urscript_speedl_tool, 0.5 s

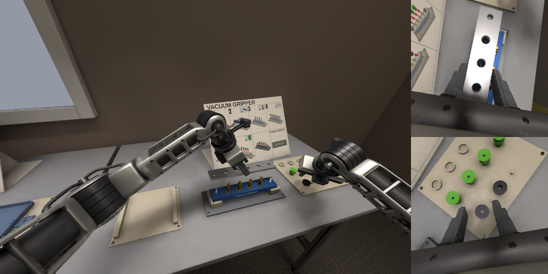R 385 377 365, 28 82 50, 87 0 -49, 42. L 126 320 350, 54 83 14, 24 0 -97, 39. Base. Camera 434, 0 50 87, 100 0 0

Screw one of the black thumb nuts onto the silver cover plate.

speedl(in_tool([0.000, 0.000, 0.000, 0.00, 0.00, 0.00]), a=5) # right
rq_move(158) # right
speedl(in_tool([-0.005, 0.051, 0.012, 0.00, 0.00, 0.00]), a=5) # left
rq_move(187) # left
set_base([0.000, 0.000, 0.000])
